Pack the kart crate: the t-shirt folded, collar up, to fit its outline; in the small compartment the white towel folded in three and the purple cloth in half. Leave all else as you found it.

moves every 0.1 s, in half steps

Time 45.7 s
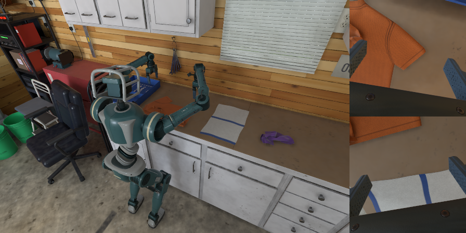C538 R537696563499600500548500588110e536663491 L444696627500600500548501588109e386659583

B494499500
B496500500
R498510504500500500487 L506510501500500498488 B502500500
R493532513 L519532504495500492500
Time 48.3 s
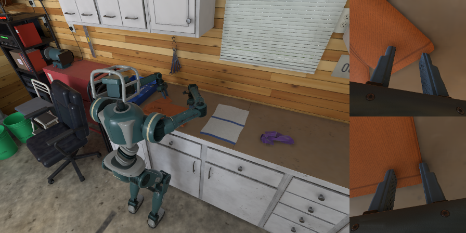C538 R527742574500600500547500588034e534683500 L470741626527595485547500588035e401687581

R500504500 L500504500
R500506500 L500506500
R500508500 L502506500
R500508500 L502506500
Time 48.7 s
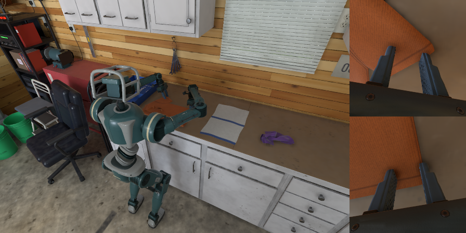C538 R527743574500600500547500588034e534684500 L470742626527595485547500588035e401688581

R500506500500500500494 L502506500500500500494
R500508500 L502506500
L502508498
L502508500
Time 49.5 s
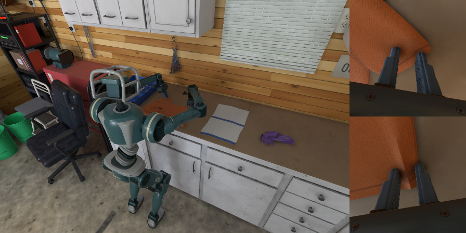C538 R527743574500600500547500588022e534684500 L470743626528595486547499588023e401688581

R502508502500500500494 L500510500498500502494
hold
R502508502500500500494 L500508502500500500493
hold
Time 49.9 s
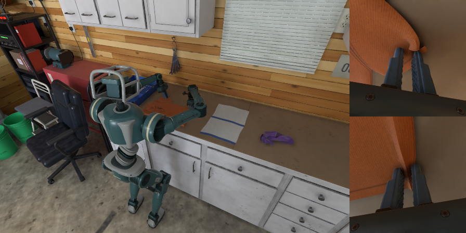C538 R527743574500600500547500588011e534684500 L471743626527595486547500588011e402688581

hold
L500510500
R500506502500500500496 L500510500500500502497
L500508500500500502504
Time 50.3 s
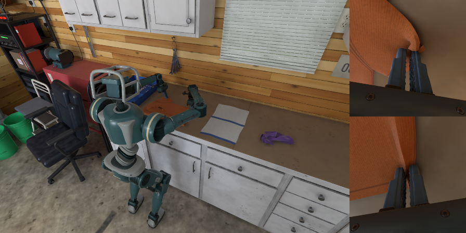C538 R527743574500600500547500588006e534684500 L471743625528595486547499588006e401688581

R500508500 L500508502498500500490
L500508502498500500500
hold
hold
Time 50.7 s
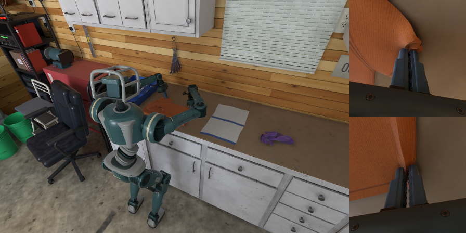C538 R527743574500600500547500588006e534684500 L471742626528595485547500588002e402688581

L500510500
hold
hold
hold
L498508500
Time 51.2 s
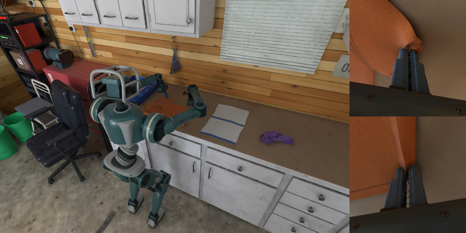C538 R527743574500600500547500588006e534684500 L471743626528595486547500588002e402688581

hold
hold
L500510500
hold
hold
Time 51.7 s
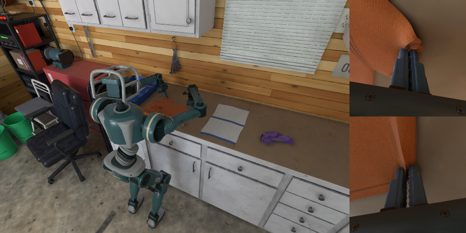C538 R527743574500600500547500588006e534684500 L471742626527595486547500588002e402688581

hold
hold
hold
hold
L500508500
hold
hold
hold
L500510500
hold
hold
hold
hold
hold
hold
R500510502 L500508500
hold
R500508500
L500510500
hold
hold
hold
hold
hold
hold
hold
hold
L500508500
hold
hold
L500510500
hold
hold
hold
hold
hold
R500510500
hold
L500508500
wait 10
R500502502
hold
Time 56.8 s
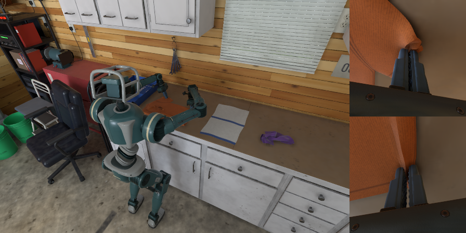C538 R527743574500600500547500588006e534684500 L471743626527595486547500588002e402688581

R500502502500500500495
hold
hold
hold
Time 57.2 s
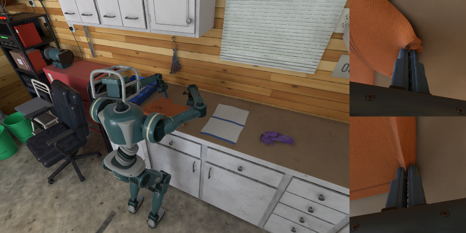C538 R527743574500600500547500588004e534684500 L471743626527595485547500588002e402688581

hold
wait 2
R500502500500500500510
R500502500500500500508
hold
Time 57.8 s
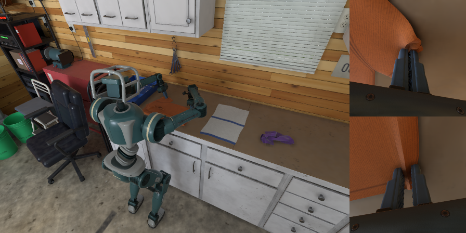C538 R527743574500600500547500588012e534684500 L471743626527595485547500588002e402688581

hold
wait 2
R502502502500500500494
R502502502500500500494
hold
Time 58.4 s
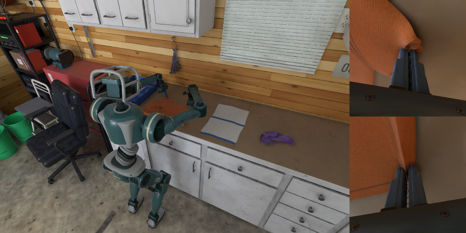C538 R527743574500600500547500588005e534684500 L471743626527595485547500588002e402688581

hold
hold
R500502502500500500490
hold
hold
R500502500
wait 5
R500504502
hold
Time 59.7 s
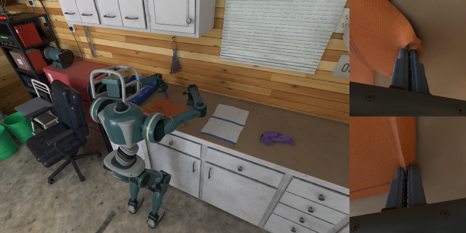C538 R527743574500600500547500588004e534684500 L471742626527595485547500588002e402688581

hold
R500502500502500500500 L498498496502500500500
R500502500506500499500 L493486491504500500500
R500498500506500497500 L491476487504500500500
